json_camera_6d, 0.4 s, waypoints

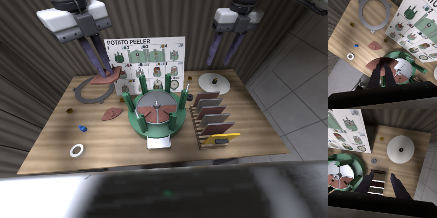R 228 -202 462, 0 56 83, 100 -6 4, 62. L -197 -127 371, 0 56 83, 65 -62 43, 15. Base. Head -3 56. Camera 528, 0 -56 -83
{"right": {"position": [0.228, -0.202, 0.462], "rotation": [-0.070, -0.827, 0.558, 0.998, -0.058, 0.040], "gripper": 0.062}, "left": {"position": [-0.197, -0.127, 0.371], "rotation": [-0.756, -0.542, 0.368, 0.655, -0.624, 0.426], "gripper": 0.015}, "base": [0.000, 0.000, 0.000], "head": [-0.052, 0.977]}

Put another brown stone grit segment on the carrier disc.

{"right": {"position": [0.228, -0.202, 0.462], "rotation": [-0.070, -0.827, 0.557, 0.998, -0.057, 0.041], "gripper": 0.062}, "left": {"position": [-0.095, -0.145, 0.392], "rotation": [-0.761, -0.536, 0.364, 0.648, -0.628, 0.430], "gripper": 0.000}, "base": [0.000, 0.000, 0.000], "head": [-0.050, 0.976]}
